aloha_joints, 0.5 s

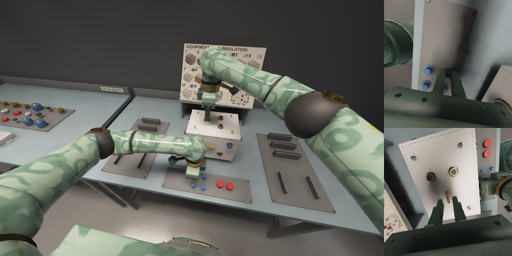R joints 93 -5 -83 47 122 -116 1, 558 24 223, 1 -1 -100, -100 -1 -1, 22. L joints 65 21 -90 101 93 -103 24, 379 49 19, 0 0 -100, 100 0 0, 15. Torso joints 391. Base. Camera 128 15 574, 69 12 -71, 18 -98 0
[1.138, 0.371, -1.577, 1.771, 1.618, -1.790, 0.416, 0.14, 1.629, -0.092, -1.443, 0.827, 2.130, -2.025, 0.010, 0.20, 0.391, 0.000, 0.000, 0.000]

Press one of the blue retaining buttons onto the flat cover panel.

[1.340, 0.423, -1.562, 1.953, 1.874, -1.913, 0.580, 0.00, 1.643, 0.314, -1.477, 1.464, 2.226, -2.043, 0.257, 0.20, 0.391, 0.000, 0.000, 0.000]
